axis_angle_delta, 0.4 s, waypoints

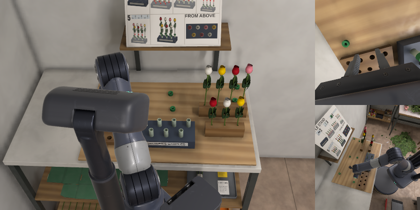R 526 -217 912, -1 0 -100, -71 -71 1, 42. Base. Camera -423 293 2014, 54 -43 -72, -66 -75 -5

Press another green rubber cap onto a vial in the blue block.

position: 5.9 2.6 -3.2; rotation: 0.19 -0.96 0.20 0.3
